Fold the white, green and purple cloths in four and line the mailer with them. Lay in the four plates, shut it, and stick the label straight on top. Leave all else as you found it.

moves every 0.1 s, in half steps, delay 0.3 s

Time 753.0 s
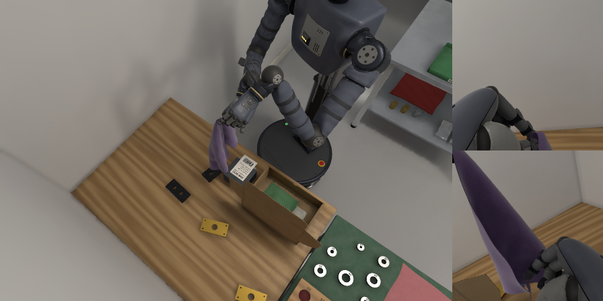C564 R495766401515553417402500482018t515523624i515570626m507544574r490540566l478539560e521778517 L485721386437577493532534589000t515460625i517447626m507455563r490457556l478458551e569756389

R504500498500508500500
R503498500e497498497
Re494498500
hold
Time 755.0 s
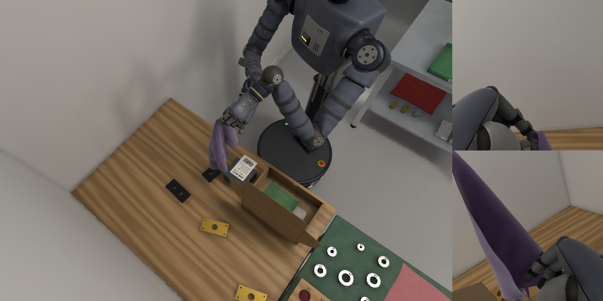C564 R494765400509553416401500489010t515528624i515563626m507544574r490540566l478539560e515776517 L484721386437577493532534589000t515460625i517447626m507455563r490457556l478458551e569756389

Rt500504500i500496500
Rt500504500i500495500
Rt500504500i501495500
Rt500504500i501495500
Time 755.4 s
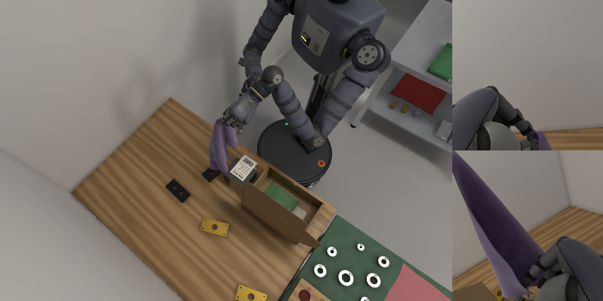C564 R494765400509553416401500489002t515533624i516557626m507544574r490540566l478539560e515776517 L484721386437577493532534589000t515460625i517447626m507455563r490457556l478458551e569756389

Rt500504500
Rt500504500i500497499
Rt500506500i501496499
Rt500507500
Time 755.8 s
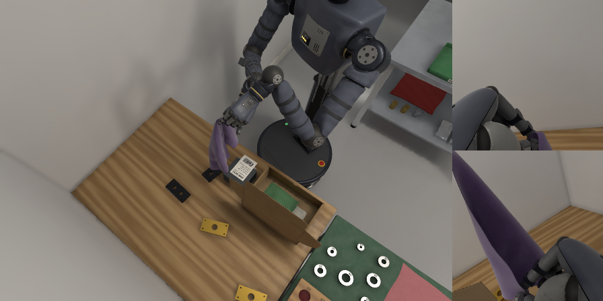C564 R494765400509553416401500489000t515537625i517552626m507544574r490540566l478539560e515776517 L485721386437577493532534589000t515460625i517447626m507455563r490457556l478458551e569756389

Rt500507498i501494498
Rt501512495i502487495m500500497r500500497l500500498
Rt502518492i503481492l501500497
Rt502519493m500500497r500500497
